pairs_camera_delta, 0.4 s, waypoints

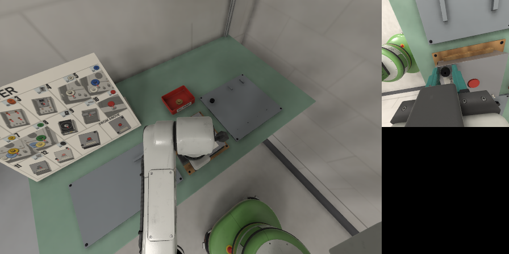R 6 113 483, -1 43 90, -55 -76 35, 33. Base. Head -34 64. Camera 542, 0 -44 -90

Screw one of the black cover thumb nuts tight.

position x=+0 y=+1 z=+0 rotation rx=+0.0 ry=+0.1 rz=+0.1 grip=-4 | base forward=+0 left=+0 turn_left=+0.0
